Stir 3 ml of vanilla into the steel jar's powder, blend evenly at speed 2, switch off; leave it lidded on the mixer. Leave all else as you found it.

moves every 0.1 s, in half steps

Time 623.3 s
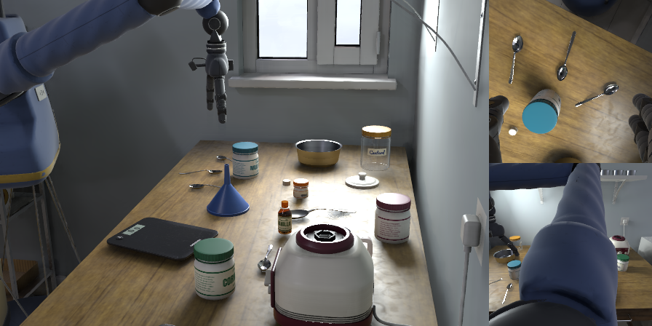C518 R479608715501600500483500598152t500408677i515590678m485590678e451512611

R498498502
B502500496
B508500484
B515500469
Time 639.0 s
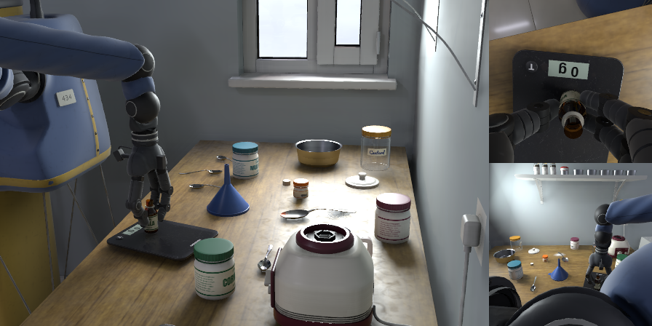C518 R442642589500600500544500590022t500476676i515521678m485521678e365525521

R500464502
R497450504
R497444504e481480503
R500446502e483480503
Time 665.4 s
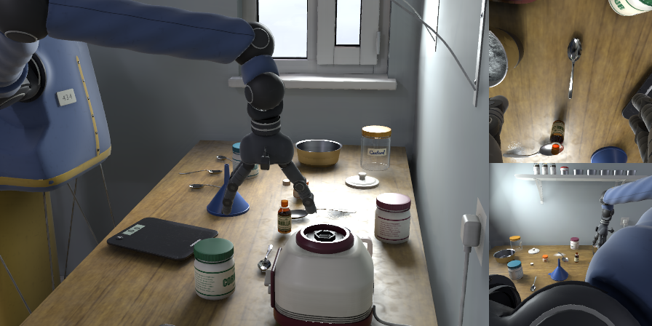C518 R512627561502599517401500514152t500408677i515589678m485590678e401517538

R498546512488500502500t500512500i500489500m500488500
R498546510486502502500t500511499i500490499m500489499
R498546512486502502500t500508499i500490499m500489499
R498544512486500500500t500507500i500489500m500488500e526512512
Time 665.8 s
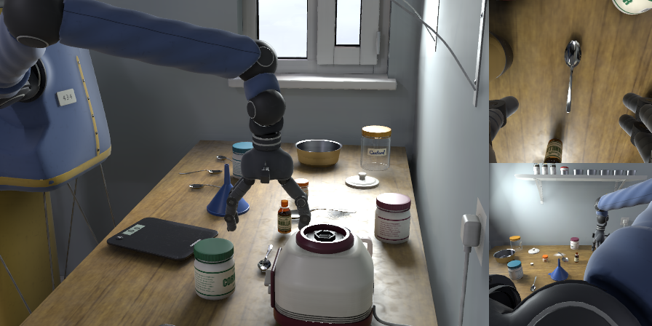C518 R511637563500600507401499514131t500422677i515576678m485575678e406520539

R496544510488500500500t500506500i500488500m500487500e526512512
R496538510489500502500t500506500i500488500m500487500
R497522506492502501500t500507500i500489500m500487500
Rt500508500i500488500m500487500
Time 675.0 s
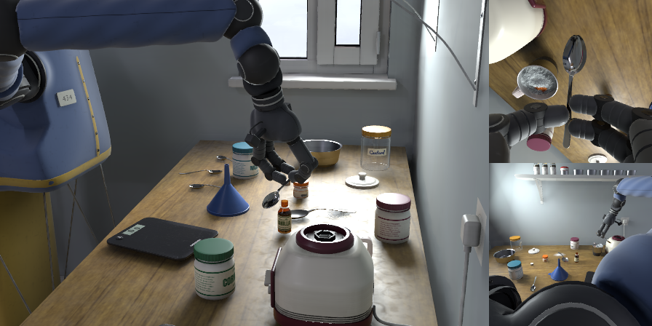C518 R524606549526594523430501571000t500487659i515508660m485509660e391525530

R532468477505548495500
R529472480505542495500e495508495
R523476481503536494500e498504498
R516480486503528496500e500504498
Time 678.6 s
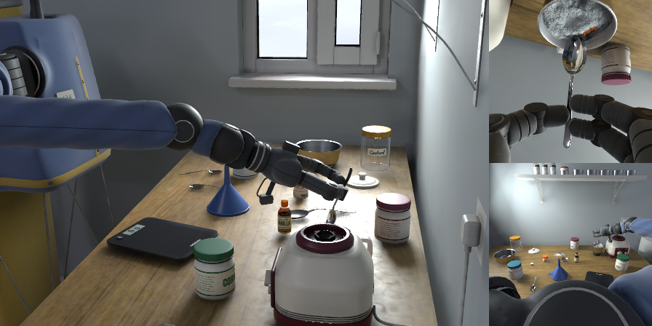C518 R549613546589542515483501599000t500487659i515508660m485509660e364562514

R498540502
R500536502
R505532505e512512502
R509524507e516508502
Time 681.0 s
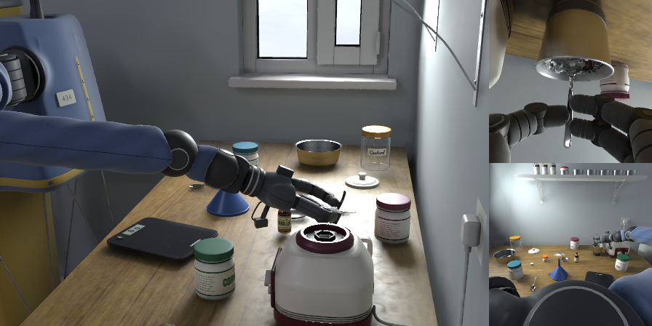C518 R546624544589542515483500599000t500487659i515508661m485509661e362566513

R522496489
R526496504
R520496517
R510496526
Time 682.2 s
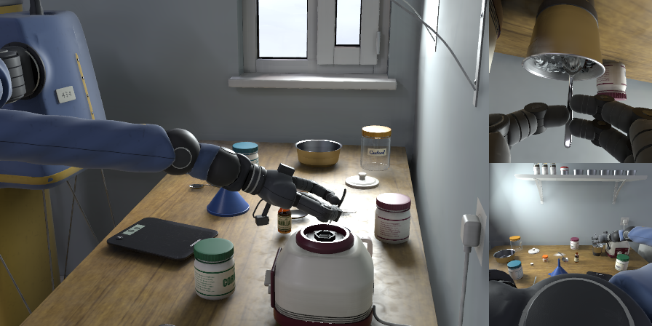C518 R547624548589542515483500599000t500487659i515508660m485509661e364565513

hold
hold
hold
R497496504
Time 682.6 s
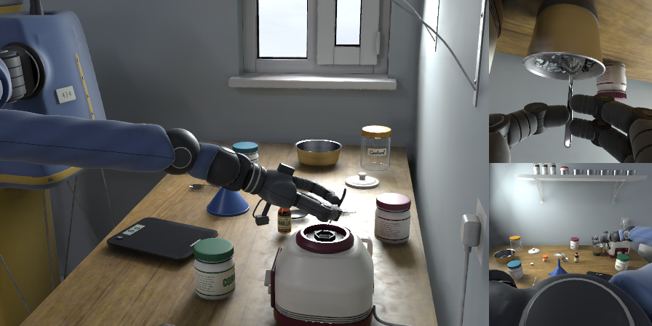C518 R547624548589542515483500599000t500487659i515508660m485509661e363565513

hold
hold
hold
hold
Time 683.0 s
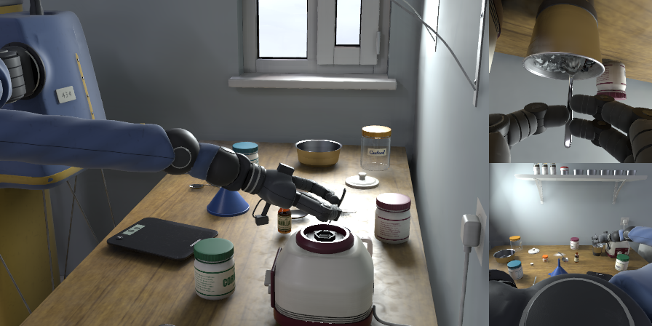C518 R546624548589542515483500599000t500487659i515508660m485509661e363565513

hold
R493496491
R491496478
R500496474
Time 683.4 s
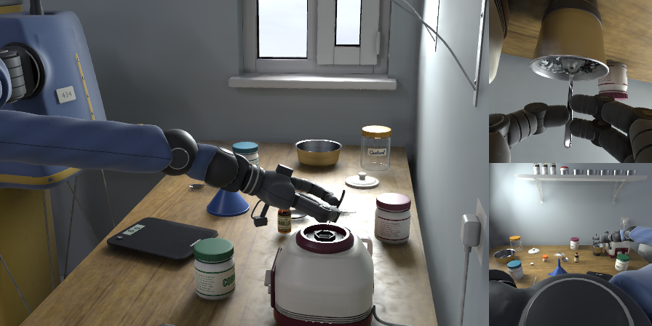C518 R545624546589542515483500599000t500487659i515508661m485509661e362566513

R513496480
R521496493
R521496507
R510496516
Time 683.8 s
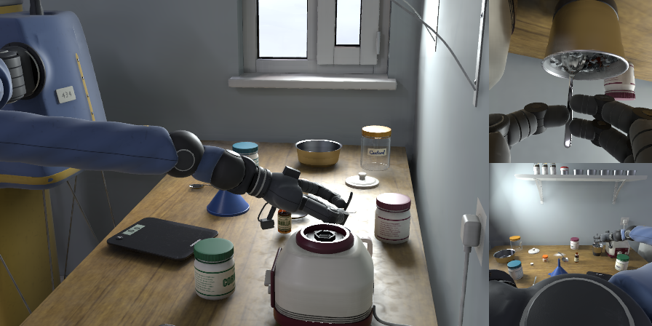C518 R550624543589542515483500599000t500487659i515508660m485509661e365566514

R497494520
R490482513
R491468505
R496460501
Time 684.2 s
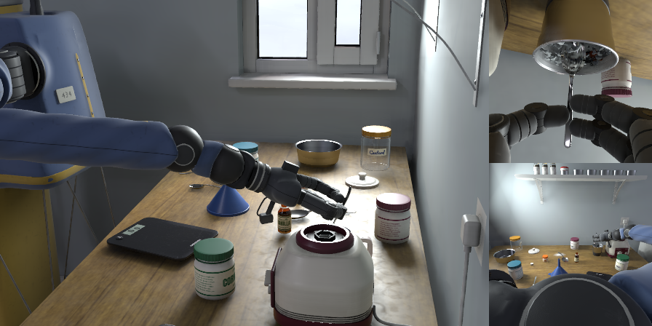C518 R548621545589542515483500599000t500487659i515508661m485509661e364565513

R499456504e498486500
R499454504e500482502
R500450502500500502500t500506496m500494497e502480500
R506438503498500510500e514474504
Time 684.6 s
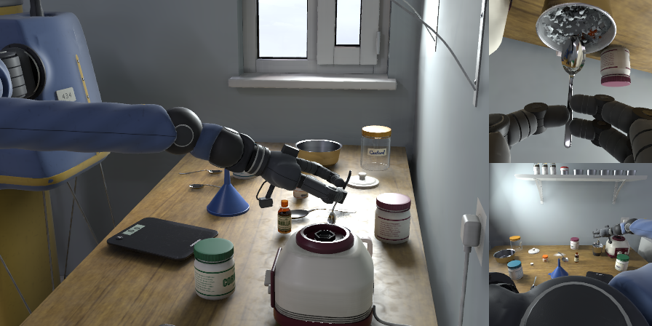C518 R548612546589542515483500599000t500487659i515508661m485509661e364561513

R510426504497498518500e531452509
R495446503493494529500e540442514
R478456497490490539500
R459474493486488548500
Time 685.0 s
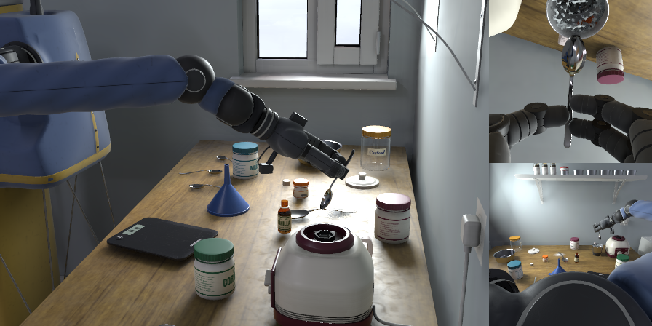C518 R547601545579559517479501598000t500487659i515508661m485509661e370549516

R451482490486486552500
R446488494486484552500
R446494498484480552500
R446502506483470544500e568434543
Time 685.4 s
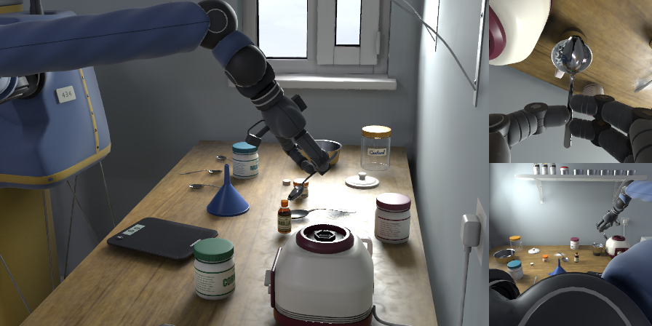C518 R535600543551585517466502594000t500487659i515508661m485509661e382534523

R451510517485460532500e557448537
R454520523488452522500e540470527
R459528530490446515500e531484519
R460532532491444509500e524490514
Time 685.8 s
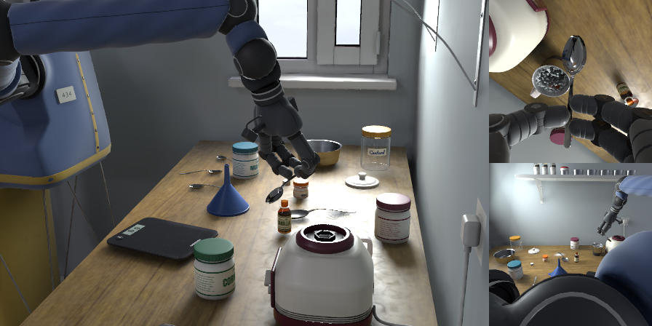C518 R525604547529593521436503577000t500487659i515509661m485509661e389526528

R462530535493446507500e524490514
R462528535493446507500
R462530535493446507500
R464536535491448507500
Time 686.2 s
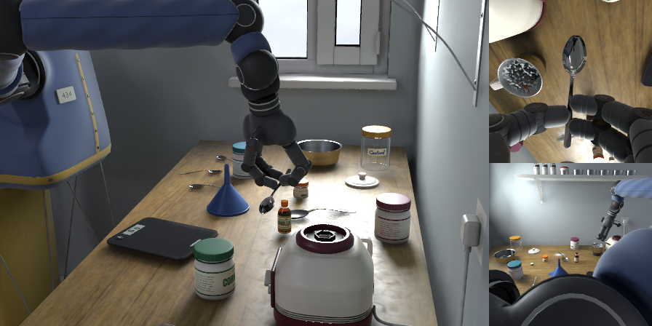C518 R517612554516596525411503545000t500487659i515509661m485509661e393524530

R466546535489450508500
R475566530485462508500
R483586530481474507500e544510519
R492596525479488507500e544518517
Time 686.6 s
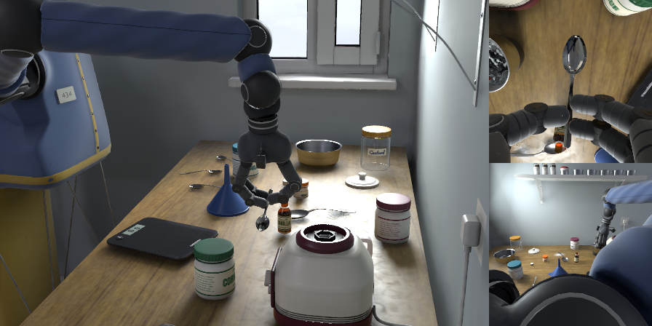C518 R511627560504598517401501517000t500487659i515509661m485509661e399523533

R499598522479496505500e548524518
R499590516479500503500
R500576514482500501500t500505497i500496498
R498552510488500500500
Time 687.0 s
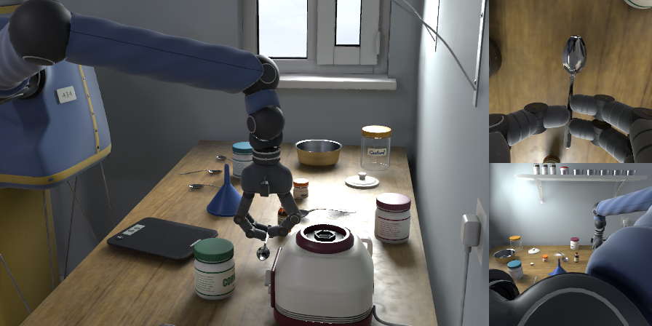C518 R511647563500600503401500515000t500487659i515509661m485509661e409528537

R499532508494500501500
R499522506
R500518502
R498518500
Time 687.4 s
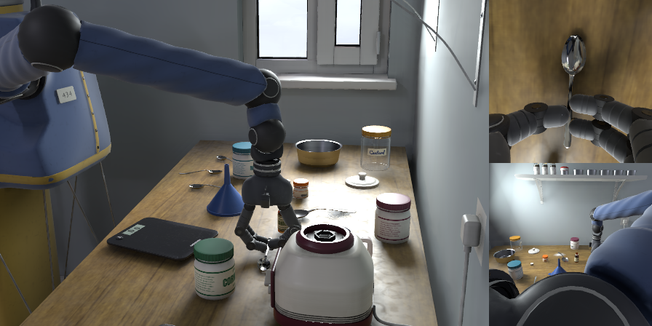C518 R511653564500600500401500515000t500487659i515508660m485509661e411531538

R498518502
hold
R500502502t500504497i500499501m500495497
Rt500502499i500500501m500498499
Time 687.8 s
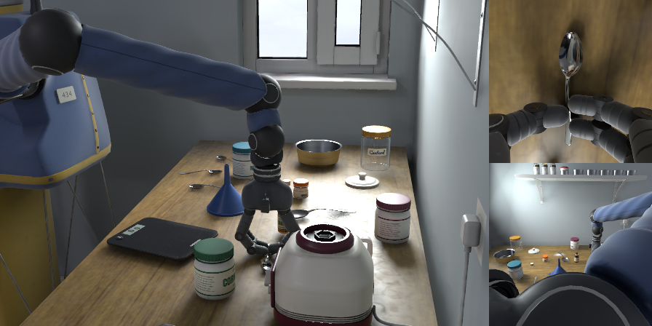C518 R511656564500600500401500515000t500487659i515507658m485509661e412532538

Rt500499500i500501500m500501500
Rt500498500i500502500m500503500
Rt500496500i500504500m500504500
Rt500495500i500505500m500505500
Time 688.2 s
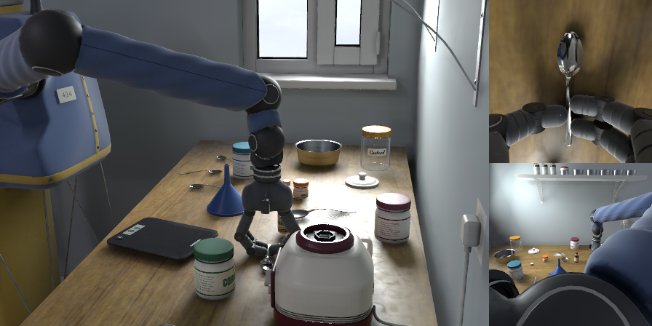C518 R511656564500600500401500515003t500485659i515509658m485511661e412533538

Rt500488501i500515501m500512500
Ri500516501m500513499
Rt500492500i500512501
Rt500497499
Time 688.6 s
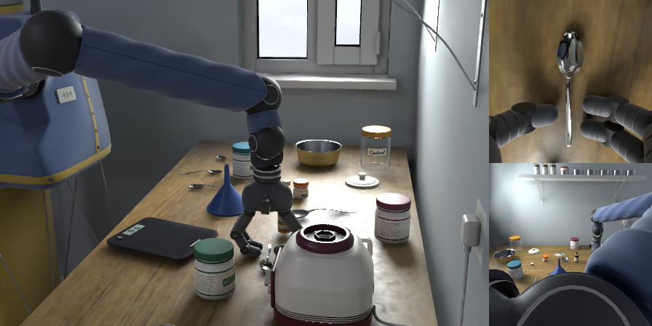C518 R511656564500600500401500515028t500474660i515524659m485524660e412533537

hold
hold
hold
hold
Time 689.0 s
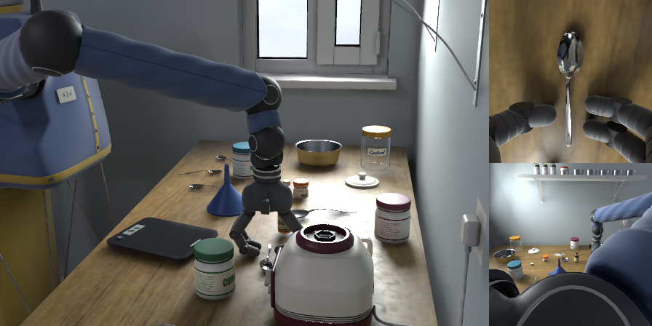C518 R511656564500600500401500515031t500472659i515525660m485526660e412533537

hold
hold
hold
R500498502
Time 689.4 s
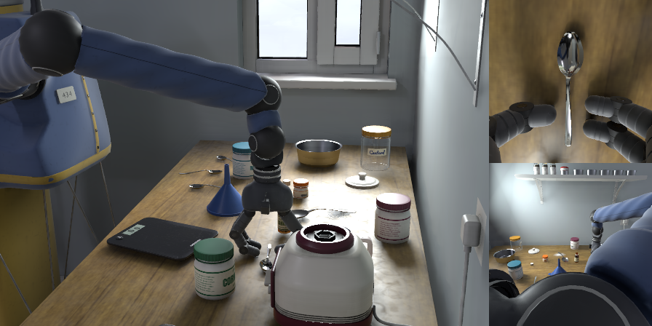C518 R511656564500600500401500515031t500472659i515525660m485526660e412533537

hold
hold
hold
hold
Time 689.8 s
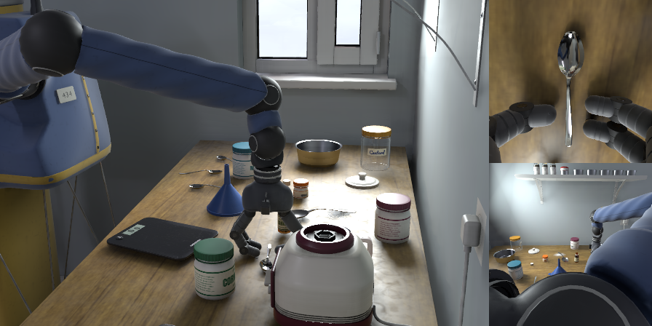C518 R511656564500600500401500515031t500472659i515525660m485526660e412533537

hold
hold
hold
hold
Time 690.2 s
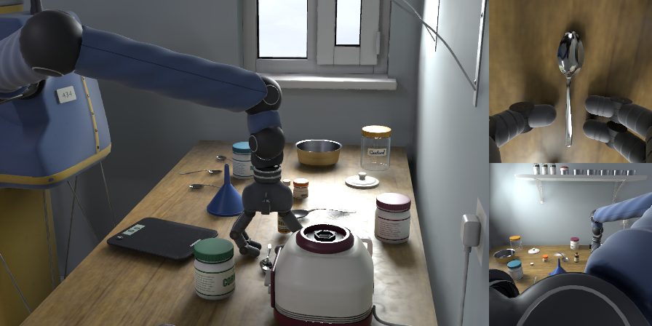C518 R511656564500600500401500515031t500472659i515525660m485526660e412533537

hold
hold
hold
hold
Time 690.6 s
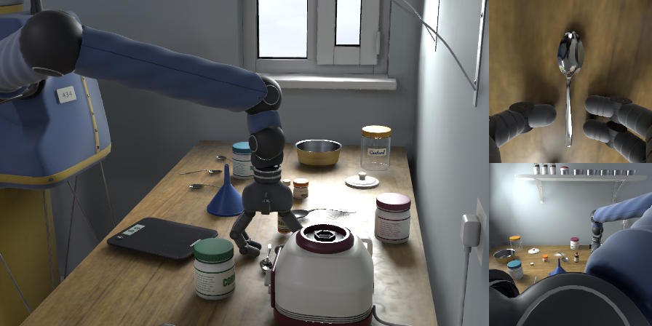C518 R511656564500600500401500515031t500472659i515525660m485526660e412533537

R498472502
R498444502
R500418502502500498500e486466502
R500408502506502499500e482462501
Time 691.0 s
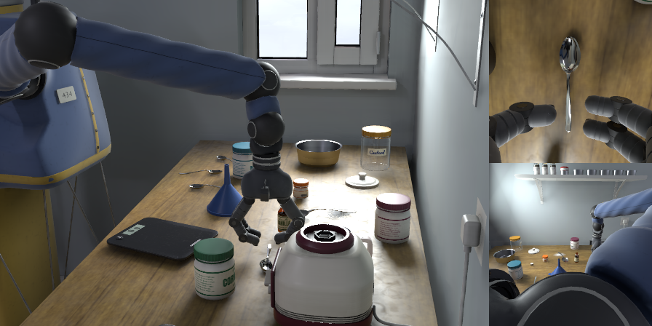C518 R511647564500600501401500515031t500472659i515525660m485526660e409528537

R510402512517508497500e478472497
R522408526525514496500
R533424546527522494500
R544442566528528492500
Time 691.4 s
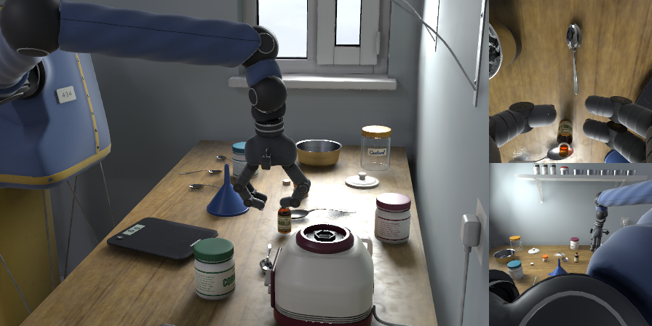C518 R516627570505599516403501525031t500472659i515525660m485526660e404524536

R548466582521530493500
R548484591515532494500
R550494595511532496500e531522511
R548498593509532497500
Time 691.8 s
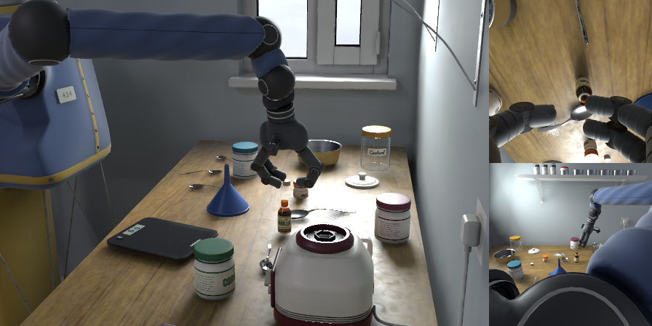C518 R527623588514596525412500547031t500472659i515525660m485526660e409528537

R550498595505532497500
R550500597505532497500
R550500595503530496500e553514535
R548500593500530498500e558506544
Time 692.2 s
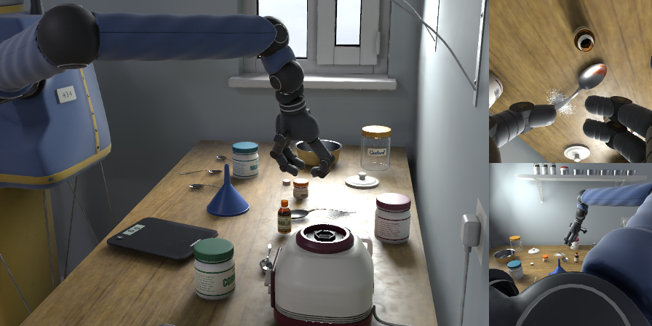C518 R538623608521595524426500567031t500472659i515525660m485526660e420530544

R550500597500528498500e563508550
R550500597500528500500e568510557
R550502595500530500500e569508564
R550500595498530500500
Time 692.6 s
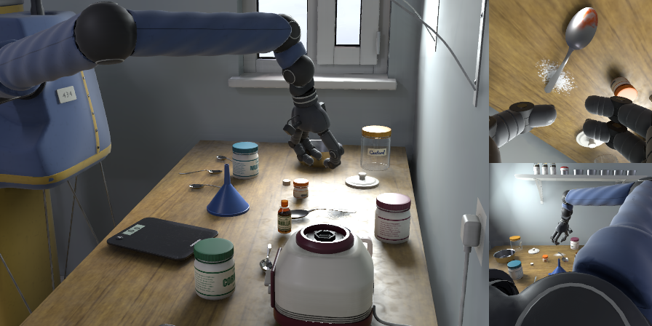C518 R550624629526595519442499582031t500472659i515525660m485526660e434531557

R550500593498528500500
R550500595498528500500
R552502595498530500500e567506588
R552500595500530500500e564504593
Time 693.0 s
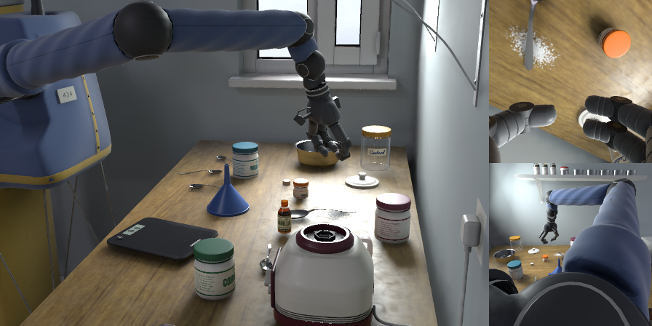C518 R561625649528595512462500592031t500472659i515525660m485526660e449531575

R550500595500530500500
R550502593498528500500
R549502589498526500500
R545500584498526500500
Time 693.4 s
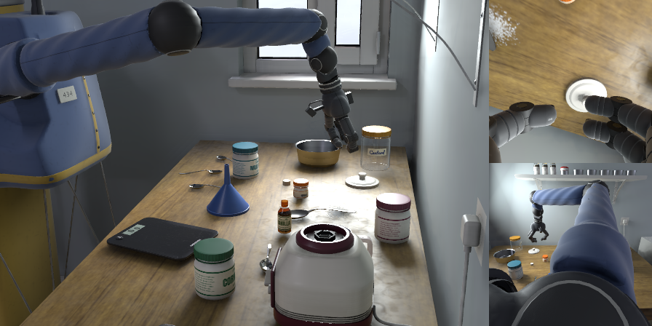C518 R573626669529595506482500598031t500472659i515525660m485526660e462533597

R534498566498520500500e535504588
R523498548498514498500e522492568
R512496526e510492538
R503496509500502498500
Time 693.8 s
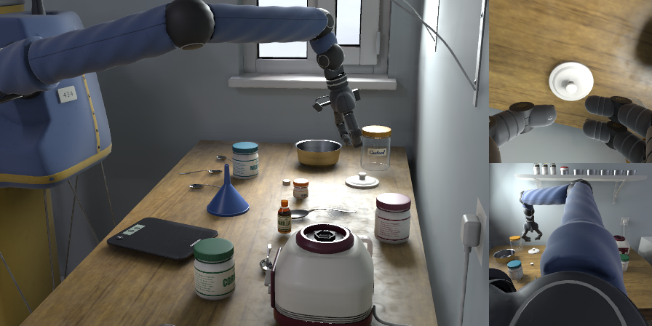C518 R578626679530595502493500600031t500472659i515525660m485526660e467531612

hold
R498500500500500500500
hold
hold
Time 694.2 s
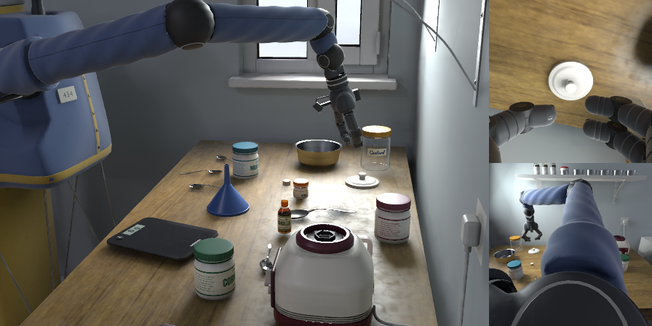C518 R579626679530595502494500600031t500472659i515525660m485526660e467531612

Rt500500501i500501501m500501501
Rt500490510i500511510m500509509
Rt500469519i500533519m500532519
Rt500451518i500549518m500549518
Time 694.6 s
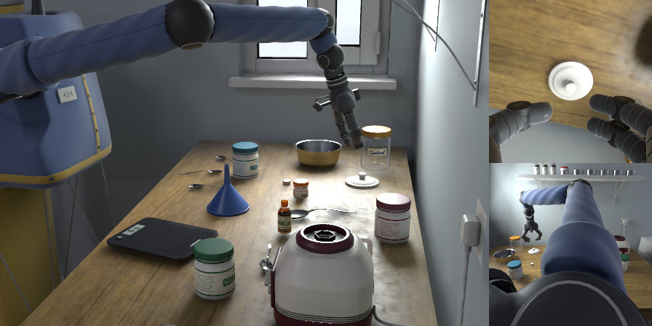C518 R578626679530595502494500600053t500461669i515538670m485537670e467531612

Rt500449508i500552508m500553508
hold
Rt500482497i500517497m500517497
hold
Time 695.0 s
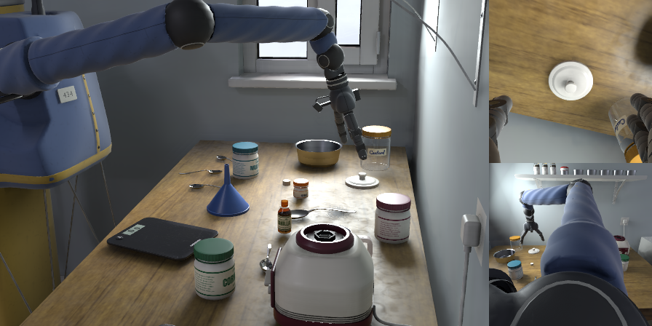C518 R578626679530595502494500600152t500411677i515588679m485589679e467531611

hold
Ri500501500m500501500
hold
hold
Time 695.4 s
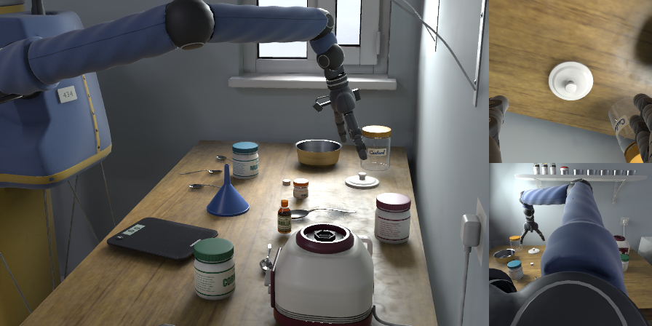C518 R578626679530595502494500600152t500408677i515591678m485591678e467531611

hold
hold
hold
hold
